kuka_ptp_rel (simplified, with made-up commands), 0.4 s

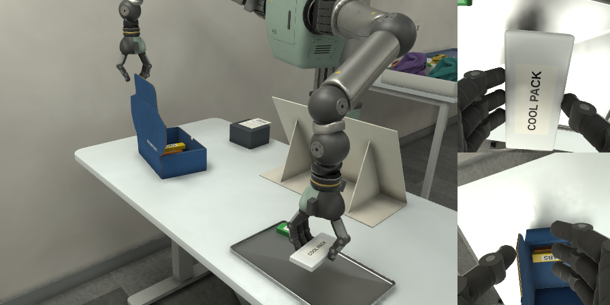R joints 115 24 -124 79 -71 27 -45, 622 -201 1017, 0 0 -100, -99 -13 0, 34, tips 0 -27 145, 23 25 146, 0 25 147, -23 25 147. L joints 89 82 -116 63 -65 11 12, 376 717 829, 0 0 -100, -47 88 0, 51, tips 0 35 145, 23 -34 146, 0 -33 147, -23 -34 146. Torso joints 747. Base. Camera 822 1363 1361, -32 -87 -38, -94 34 2

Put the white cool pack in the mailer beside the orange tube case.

R: PTP_REL {A1 0.02, A2 0.02, A3 0.02, A4 0.06, A5 0.00, A6 -0.02, A7 0.04}
R: GRIP(33.6)
L: PTP_REL {A1 1.46, A2 2.74, A3 4.25, A4 16.01, A5 -3.84, A6 -7.40, A7 8.18}
L: GRIP(35.6)
